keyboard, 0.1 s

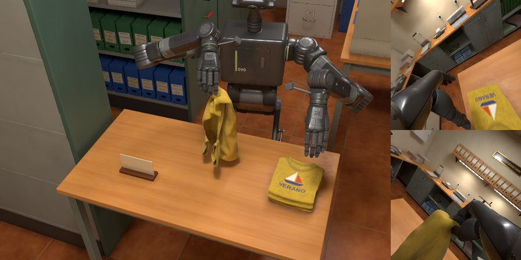R 24 851 1246, -2 90 -43, -4 -43 -90, 1, tips 15 38 125, 22 55 127, 4 54 128, -12 47 122, -28 49 110. L 347 988 1105, 0 100 0, 22 0 98, 96, tips 15 12 123, 21 -106 124, 4 -106 125, -13 -107 122, -28 -104 102. Base. Camera 1260, -3 64 77, 100 5 0

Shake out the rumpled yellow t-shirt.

R> r10 x1 L> r10
